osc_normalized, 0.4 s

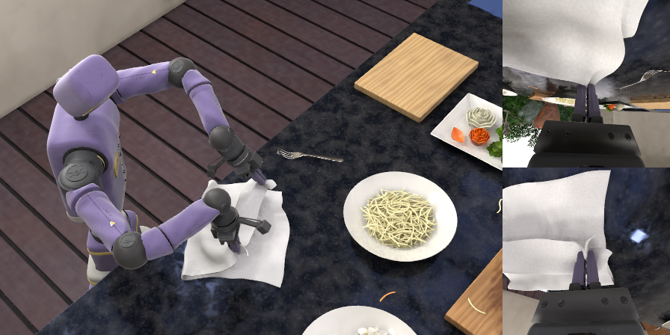R 403 -250 88, 17 -4 -98, -19 -98 0, 2. L 472 -40 89, 52 -11 -85, 19 98 -1, 2. Camera 503 -1168 1440, -3 66 -75, 100 -3 -6

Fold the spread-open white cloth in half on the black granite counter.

[-0.213, -0.016, 0.399, -0.010, -0.092, 0.021, 1.00, -0.280, 0.052, 0.403, 0.003, -0.012, 0.021, 0.88]
